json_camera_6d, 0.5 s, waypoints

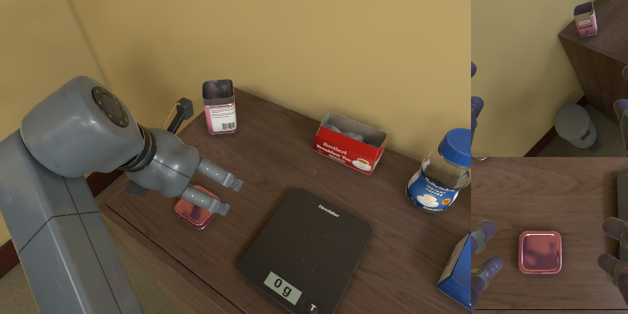R -65 39 545, 33 27 91, 81 41 -42, 113, tips 22 -66 176, 22 66 176, -22 66 176, -22 -66 176. L -518 -204 562, 82 -8 57, 26 93 -25, 151, tips 22 88 176, 22 -88 176, -22 -88 176, -22 88 176. Camera 548, -7 -64 -76
{"right": {"position": [-0.065, 0.039, 0.545], "rotation": [0.479, -0.874, 0.081, 0.813, 0.407, -0.417], "gripper": 0.113, "thumb": [0.022, -0.066, 0.176], "index": [0.022, 0.066, 0.176], "middle": [-0.022, 0.066, 0.176], "ring": [-0.022, -0.066, 0.176]}, "left": {"position": [-0.518, -0.204, 0.562], "rotation": [0.513, -0.357, -0.781, 0.263, 0.931, -0.253], "gripper": 0.151, "thumb": [0.022, 0.088, 0.176], "index": [0.022, -0.088, 0.176], "middle": [-0.022, -0.088, 0.176], "ring": [-0.022, 0.088, 0.176]}}

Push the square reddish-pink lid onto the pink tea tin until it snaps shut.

{"right": {"position": [-0.073, 0.052, 0.575], "rotation": [0.495, -0.865, 0.082, 0.802, 0.418, -0.426], "gripper": 0.113, "thumb": [0.022, -0.065, 0.176], "index": [0.022, 0.065, 0.176], "middle": [-0.022, 0.065, 0.176], "ring": [-0.022, -0.066, 0.176]}, "left": {"position": [-0.517, -0.204, 0.561], "rotation": [0.513, -0.356, -0.781, 0.262, 0.931, -0.252], "gripper": 0.151, "thumb": [0.022, 0.088, 0.176], "index": [0.022, -0.088, 0.176], "middle": [-0.022, -0.088, 0.176], "ring": [-0.022, 0.088, 0.176]}}
